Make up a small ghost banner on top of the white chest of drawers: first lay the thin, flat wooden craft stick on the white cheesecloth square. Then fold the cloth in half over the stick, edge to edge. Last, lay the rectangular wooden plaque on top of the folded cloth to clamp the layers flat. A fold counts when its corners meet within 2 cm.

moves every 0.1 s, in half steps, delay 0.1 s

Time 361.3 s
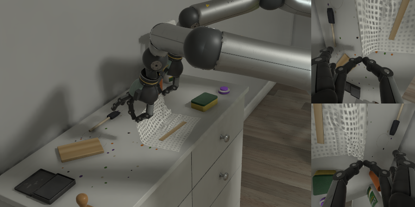C526 R496667613469593519412464531000t500491646i523577645m500507648r477577645e591581611 L474665563469593520577537447000t500507645i523422645m500491648r477422645e522579480

R552498479 L549496476e502492473
R556502477e520484530 L554502473e502498470
R556510477501498498500e518488525 L557510472e500504472
R553516477e515496523 L553516474e499506476
R552520476500498500500e512502523 L555522476e500508479
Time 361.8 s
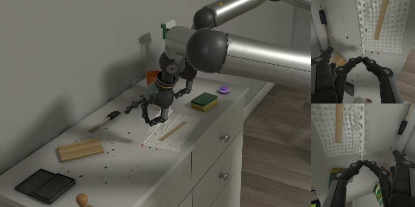C526 R509668607468593520412463530000t500491646i523577645m500507648r477577645e597577620 L487667557468592520576538448000t500507645i523422645m500491648r477422645e522578471

R548524480500498500500e510504519 L553526477
R545528483 L546530479
R540532484501498498500 L540534481
R536534486 L535536483
R527530489 L529532488
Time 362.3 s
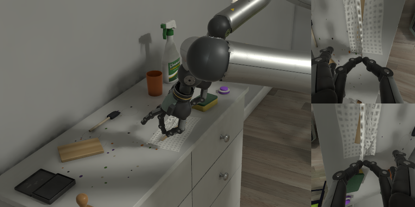C526 R520676602468593520411463528000t500491646i523577645m500507648r477577645e599579625 L499675551468592520576538447000t500507645i523422645m500491648r477422645e522582467

R519524493498498499500 L523526491
R515518494 L517518496
R511510496e497516503 L513510498
Re499514504 L507504498
R504500501
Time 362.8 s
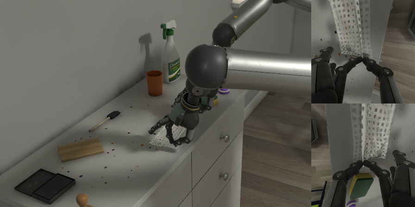C526 R524681600468593519411464527000t500491646i523577645m500507648r477577645e599582626 L503681549468593520576538447000t500507645i523422645m500491648r477422645e521584466

hold
hold
hold
hold
hold
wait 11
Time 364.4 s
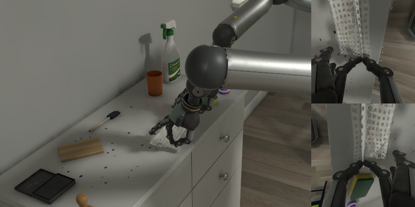C526 R524681600469593519411464527000t500491646i523577645m500507648r477577645e599582627 L503681549468593520576538447000t500507645i523422645m500491648r477422645e521584466

hold
hold
hold
hold
hold
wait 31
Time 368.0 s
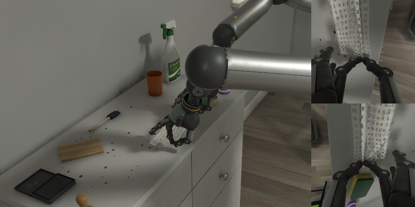C526 R524681600469593519411464527000t500491646i523577645m500507648r477577645e599582627 L503681549468593520576538447000t500507645i523422645m500491648r477422645e521584466

hold
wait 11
R504498501 L506498500
R506500500 L507500498500498500500
R510502498 L510502495501496498500
R514504496 L514504493501496498500
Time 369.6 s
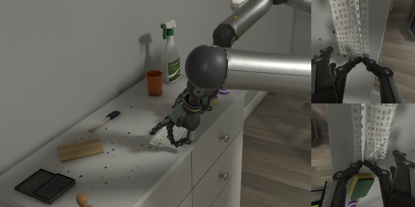C526 R525682600469593519411464527000t500491646i523577645m500507648r477577645e600582627 L504682548468593520577538449000t500507645i523422645m500491648r477422645e521584466

R514506496500502500500 L515506492501496498500
R513508498498502499500 L515506492501496498500
R508508499 L512508495500496497500
R507506501497502497500 L508508496498494496500
R507506501 L506506500498496496500
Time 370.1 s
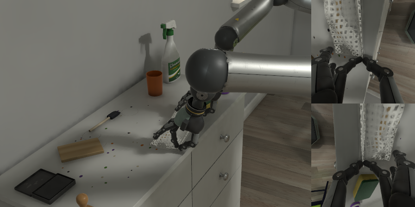C526 R527684599470594519411466529000t500491646i523577645m500507648r477577645e600584628 L507684546470593519580536452000t500507645i523422645m500491648r477422645e521586466

R504502501498502499500 L504502498500498497500
R503500500
hold
hold
hold
hold
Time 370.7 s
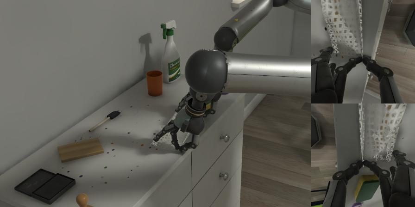C526 R527685599471594518411467530000t500491646i523577645m500507648r477577645e600584627 L507685546471594519581535453000t500507645i523422645m500491648r477422645e521586465

hold
R504498501
hold
hold
hold
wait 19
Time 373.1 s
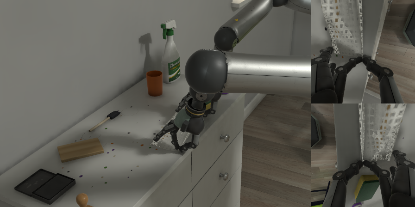C526 R527685599471594518411467530000t500491646i523577645m500507648r477577645e600584628 L507685546471594519581535453000t500507645i523422645m500491648r477422645e521586465

hold
hold
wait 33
R503498503498500499500t500507496i500505498m500488494r500505498 L504496501498500499500t500495497i500495498m500512494r500496498
R504498501495500493500t500499498i500514492m500499497r500514493 L506498500495500493500t500503499i500485492m500502497r500486492
R508498499492500488500t500492499i500519488m500508498r500521487 L507498498492500488500t500510500i500481489m500493498r500480488e500488518
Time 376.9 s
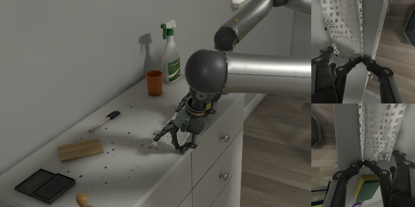C526 R527685599472594517410468530000t500491646i523580644m500507648r477580644e600584628 L507684546472594518581533453000t500507645i523420644m500491648r477420644e521586466

R511498496490500484500t500490500i500517489m500510499r500517488 L508498496490500484500t500511500i500484489m500491499r500484489
R511498496487500481500i500511492m500510500r500512491 L510498498489500483500t500510500i500488491r500488491
R511500496489500483500t500495500i500507494m500505500r500507494 L511500496489500483500t500505500
R511500496490500484500t500498500 L511500496490500484500m500499500
R511498496492500485500 L510498495490500487500i500499499
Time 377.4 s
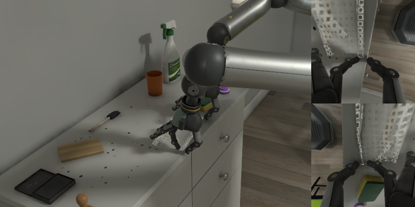C526 R530685598487599508407485533018t500482645i523601631m500517646r477602630e598586626 L509685545487599509585516450018t500519645i523398630m500483647r477398630e521584471

R508498496492500488500r500503497 L508498496492500488500
R510498495 L511498496
R510498495r500504496 L511498496
R511496496r500504496 L510496495i500498498
R510494498e500492497 L508492496
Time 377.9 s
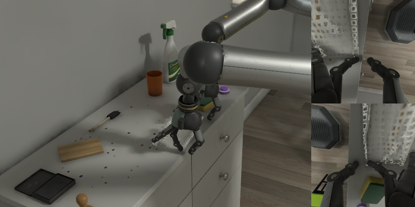C526 R532685596494600503406493533018t500481645i523602629m500517646r477600632e598586626 L511685544494600504586508450018t500519645i523399631m500483646r477397629e521584472

R507486498502500501500 L508484496
R507474498503500503500 L507474498502500504500
R507460498503500505500 L506460500502500507500
R503450500504500508500 L503452500504500508500
R500452503504500508500 L500452503505500507500
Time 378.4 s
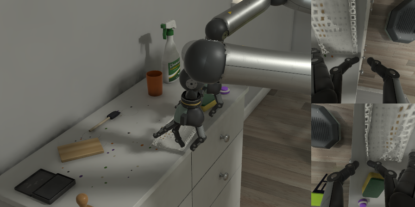C526 R533678596491599505406490533018t500481645i523602629m500517646r477600632e600581627 L512678543490599506586511450018t500519645i523399631m500483646r477397629e522580469

R499460504505500507500 L497458503505500507500e506478492
R497476503 L499476502
R500492500502500501500
L502498501
hold
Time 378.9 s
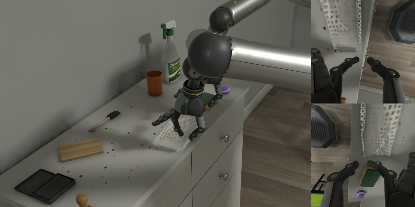C526 R532671596487599508407485533018t500481645i523602629m500517646r477600632e601577627 L512671543487599509585516450018t500519645i523399631m500483646r477397629e523577467

R504498501
hold
hold
R504498501
hold
hold
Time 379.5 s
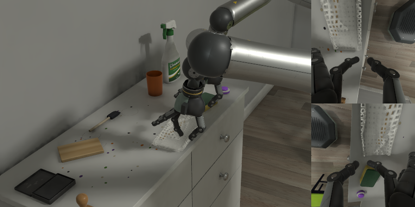C526 R532671596487599508407485533018t500481645i523602629m500517646r477600632e601577627 L512671544487599509585516450018t500519645i523399631m500483646r477397629e523577467

hold
Lt500503501i500499499m500497501r500501501
Lt500516505i500505504m500484504r500508506
Lt500536506i500511509m500463505r500515511
Lt500545501i500518511m500459501r500520513
Lt500541496i500520510m500460495r500521511
Lm500475495
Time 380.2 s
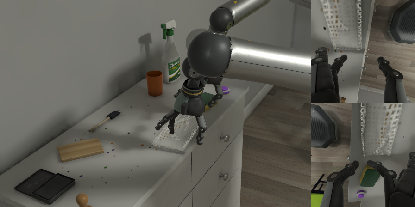C526 R532671596487599508407485533018t500481645i523602629m500517646r477600632e601577627 L512671544487599509585516450103t500560650i523419644m500440650r477418643e523577467

Lt500516495
Li500503501
hold
R504496501t500496500m500504501 L499496502503500503500t500499499i500505500m500503499r500505500
R506492502t500493500m500507501 L490492505509500505500t500496500i500506501m500505500r500506501
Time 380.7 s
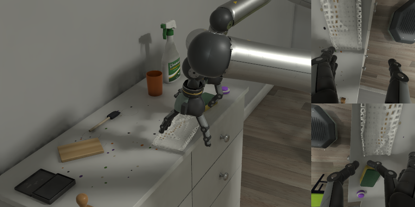C526 R532671596487599508407485533020t500481645i523602629m500518646r477600632e601577627 L511671544486599509585517450126t500574645i523427646m500428647r477427646e523577467

R509488505t500490500m500510500 L478488510519498508500t500495500i500505500r500505500
R512484508t500488500m500511500 L466482516531498510500t500496500i500504500m500504500r500504500
R515480510t500488500m500512500 L455478519538498514500t500498501i500501500m500501500r500501500
R518474513499500502500t500488500m500511500 L449476523544496516500t500489503i500506502m500506502r500506502
R521472518496500502500 L447476523544492516500t500499500i500501500m500501500r500501500
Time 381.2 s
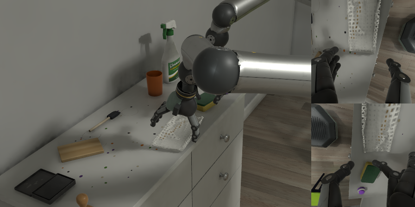C526 R535667598486599508407485533051t500466645i523602629m500534647r477600632e605575630 L501667549476590536583538460116t500567646i523434647m500434647r477434647e525584451

R525470526493500502500 L444474523544488516500t500495501i500503500m500503500r500503500e517536436
R527472530490500502500 L444474523544486516500t500487502i500508501m500507501r500507501e518536445
R528476532487500502500e545492540 L445476522545482515500t500502499i500499500m500498500r500499500e519540453
R530480533485502503500 L445480519542478512500t500506498i500496499m500497499r500496499
R527480536481502504500 L443480515541476511500
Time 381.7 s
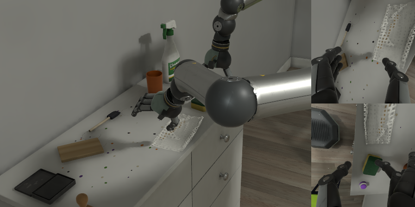C526 R541660606484599498407485535059t500461645i523602629m500537647r477600632e617572641 L484660555457566562580559493110t500563647i523437648m500436648r477437648e529593437

R527484539478502505500 L443482515539474509500
R529486540478502505500 L442484513538470508500t500502499
R529488540478502505500 L441488511536466507500
R527488539476500506500 L445492509535466506500e485522524
R527488539476500506500 L447494507531464503500
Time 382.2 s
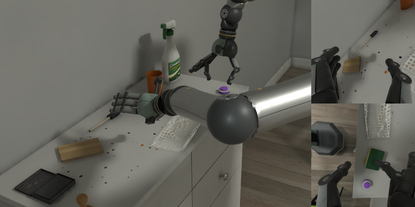C526 R548656616479595478408488538059t500461645i523602629m500537647r477600632e634578654 L467656558436541565573559535115t500567645i523434647m500434647r477434647e528601438

R529488540476502506500 L445496506528462500500
R527486539478502505500e556514524 L448500506525460498500
R527486539478502505500 L448502503524460497500e483536548
R527486539476502506500 L446504502522458495500e485546552
R527488539476502506500 L450508500519458493500e489558553
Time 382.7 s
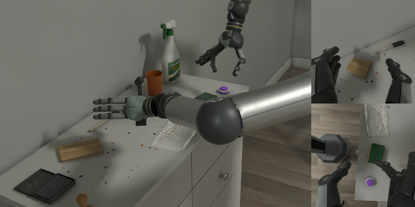C526 R555653627473587459410492542059t500461645i523602629m500537647r477600632e650583661 L451657559415530545553545572116t500568645i523434647m500434647r477434647e524609450

R526488538478502505500 L450508500518458491500e493564554
R526488538478502505500 L450512497515456489500e497568563
R527488536476502506500 L450512497513456488500e500570571
R527488536476502506500 L454514498513456488500e506570576
R526488535479500506500 L457514495513456485500e511566583
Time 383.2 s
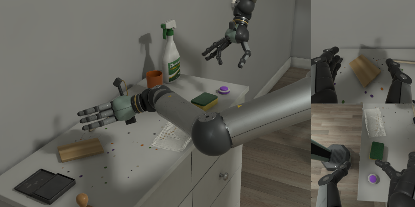C526 R562650637468575442411496545059t500461645i523602629m500537647r477600632e661588663 L437661558407535512523528593116t500568645i523434647m500434647r477434647e524627466

R522490529482500503500 L458518494510458482500e512554597
R519492524485500503500 L458518494507460482500e514538601
R514492520487502502500 L460518495507460482500e515522607
R511492515490502502500 L470514495506466487500e512504594
R509494508493500502500 L481506497505478491500e509494570
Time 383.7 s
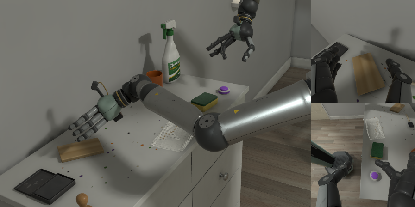C526 R566648644465566433411500546059t500461645i523602629m500537647r477600632e664589664 L427667556415550484493520598116t500568645i523434647m500434647r477434647e527637486

R506496502 L488498495501488496500e507490545
L495498496
hold
L501496498502500501500
hold
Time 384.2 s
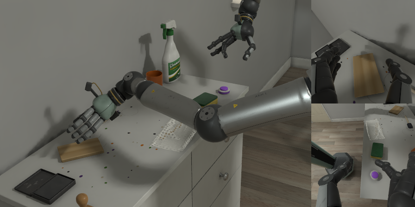C526 R567648645465564432411500546059t500461645i523602629m500537647r477600632e665590664 L425668555418553478486519597116t500568645i523434647m500434647r477434647e528636495

hold
hold
R500498494 L500498494
R498498493
hold
hold
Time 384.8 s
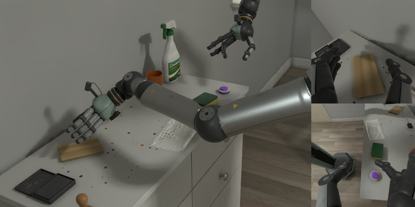C526 R567648644465564432411500546059t500461645i523602629m500537647r477600632e665590664 L425668555418553478486519597116t500568645i523434647m500434647r477434647e528636495

hold
L504508498500498500500t500497500i500503500m500502500r500503500
L505518497500494500500t500495501i500502501r500502501
L508534496500490500500t500486502i500506501m500506501r500506501
L510544498500490500500t500499500i500501500m500499500r500500499e517514538
L508548496500492500500t500494501i500504501m500504501r500504501e519520540
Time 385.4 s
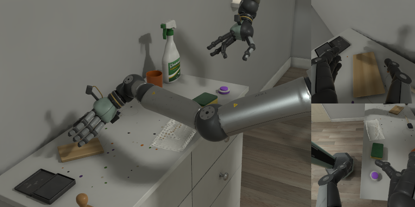C526 R567648644465564432411500546059t500461645i523602629m500537647r477600632e665590664 L426673555419553474481519596104t500560646i523438647m500438647r477438647e530638499

L507544498t500505498i500499499m500499499r500499499e519516537
L503530497e515510529
L503522497i500498499
L503516497r500499500
L501506496t500501500
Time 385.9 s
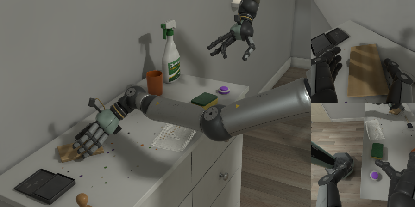C526 R567648645465564432411500546059t500461645i523602629m500537647r477600632e665590664 L427683555420553472479519596109t500564645i523438647m500437647r477438646e533641504

hold
L503498497
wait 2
Lt500487502r500512502
Lt500476503r500516502
Lt500476503r500516502
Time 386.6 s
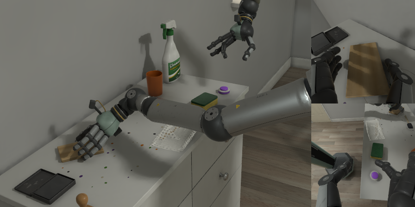C526 R567648645465564432411500546059t500461645i523602629m500537647r477600632e665590664 L427684555420553472479519596104t500559646i523437647m500437646r477443648e533641504

Lt500476501r500516501
Lt500476499r500516500
Lt500476499
Lt500476498
Lt500476498r500519501
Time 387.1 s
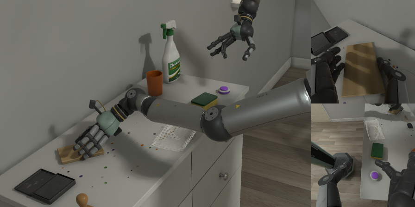C526 R567648645465564432411500546059t500461645i523602629m500537647r477600632e665590664 L427684555420553472479519596088t500542649i523437647m500437646r477444648e533641504

L501500496500498500500t500475497
Lt500475496
hold
Lt500497497
L502504494t500500497
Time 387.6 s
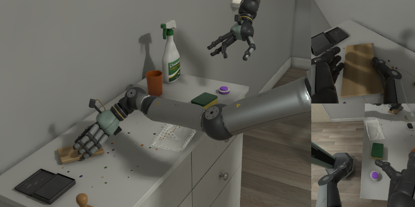C526 R567648645465564432411500546059t500461645i523602629m500537647r477600632e665590664 L427683555420553472478518596077t500532649i523437647m500437646r477443648e533641505

L504500495t500501497
L504494498t500497497
L503480500t500493497r500515501
L503462500r500511500
L507450498500504500500
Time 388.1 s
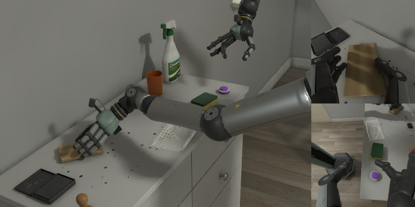C526 R567648645465564432411500546059t500461645i523602629m500537647r477600632e665590664 L427681555420553471478519596085t500539646i523437647m500437646r477449649e532640503

L513446498500510500500
L524456499500518500500
L534468503500526500500
L542476506500532500500
L543478508500536500500
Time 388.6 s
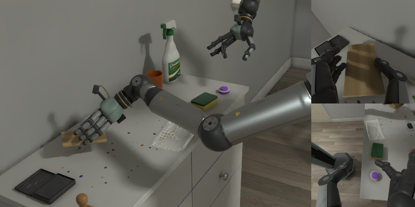C526 R567648644465564432411500546059t500461645i523602629m500537647r477600632e665590664 L433670556417553484494519598084t500539646i523437647m500437646r477448648e531645488

L546480507500538500500
L546480507500538500500
L545482509500536500500e526538459
L545484509500538500500
L543488508500538500500
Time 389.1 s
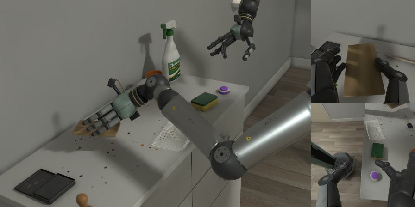C526 R567648644465564432411500546059t500461645i523602629m500537647r477600632e665590664 L445665560416553514528519594084t500539646i523437647m500437646r477448648e538656474

L542492506500538500500
L540496508502536501500
L540498508500536500500e534532500
L540498508500538500500
L539496507500538500500
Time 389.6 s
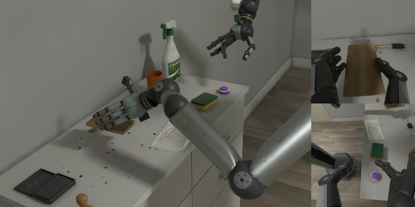C526 R567648644465564432411500546059t500461645i523602629m500537647r477600632e665590664 L456663563426553542559519579084t500539646i523437647m500437646r477448648e549667472

L539500507500536500500
L538498508500536500500
L540500508500538497500
L539498507500538497500
L538498508500538500500e479482490
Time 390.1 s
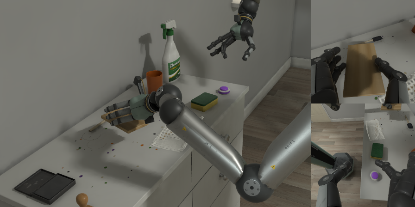C526 R567648644465564432411500546059t500461645i523602629m500537647r477600632e665590664 L467664566445553565582519554084t500539646i523437647m500437646r477448648e551668474

L538498508500538500500
L538498508498538499500
L538496508498538499500e471472488
L538496508500538500500e465462473
L539498509500538500500e462456465
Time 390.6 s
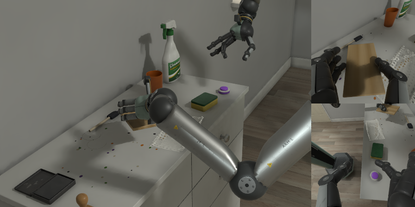C526 R567648644465564432411500546059t500461645i523602629m500537647r477600632e665590664 L478663569471553580596519522084t500539646i523437647m500437646r477448648e544662468

L539500509500538500500e463452469
L541504511500538500500e465452476
L543508511501538498500e467454483
L548512512500538497500e469458490
L551514514500536500500e471458497
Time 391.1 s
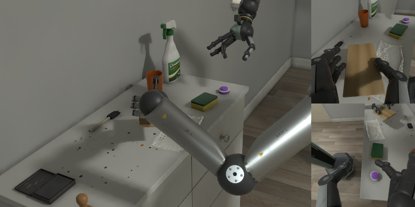C526 R567648644465564432411500546059t500461645i523602629m500537647r477600632e665590664 L490665573501553585597519487084t500539646i523437647m500437646r477448648e536650462

L552518515500536500500e473460504
L551518514500536500500e476464513
L547516513500532500500e476468522
L533510510500524500500e483474520
L523506504500516500500e489482517
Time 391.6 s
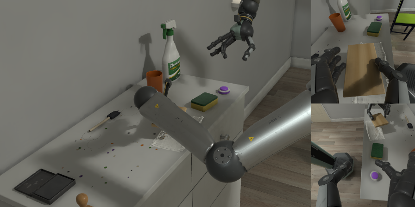C526 R567648644465564432411500546059t500461645i523602629m500537647r477600632e665590664 L503670577528553580588519457084t500539646i523437647m500437646r477448648e530641464

L513502500500508500500e492490512
hold
hold
hold
L503506500
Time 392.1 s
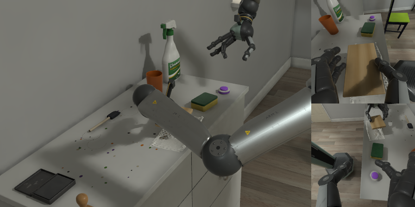C526 R567648644465564432411500546059t500461645i523602629m500537647r477600632e665590664 L505670578532553578586519452084t500539646i523437647m500437646r477448648e529640465

L506514500498500499500e496494502
L507524498495500496500e494490500
L505530497495500496500e498496506
L505532497495498496500
L506530500
